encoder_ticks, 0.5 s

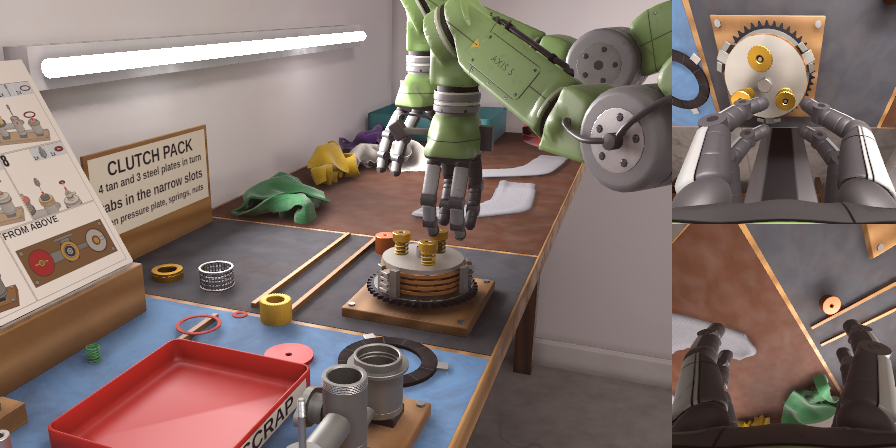R joints 23 -32 81 61 123 145 49, 415 -337 141, 0 0 -100, 63 78 0, 126, tips 18 -74 147, 18 74 146, -18 74 146, -18 -74 147. L joints -47 -20 60 74 61 -150 -171, 335 -76 113, 0 0 -100, -17 -99 0, 34, tips 18 25 146, 18 -25 146, -18 -25 146, -18 25 146. Torso joints 774. Base. Camera 247 833 391, 25 -92 -29, -96 -26 -1
2304,1689,2974,2748,3443,3693,2606,126,18,-74,147,18,74,146,-18,74,146,-18,-74,147,1511,1821,2725,2890,2744,347,101,34,18,25,146,18,-25,146,-18,-25,146,-18,25,146,774,0,0,2048

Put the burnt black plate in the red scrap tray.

2304,1689,2974,2747,3443,3693,2606,126,18,-74,147,18,74,146,-18,73,147,-18,-74,147,1676,1697,2877,2859,2739,353,411,22,19,23,146,18,-23,146,-18,-23,146,-18,23,146,774,0,0,2048
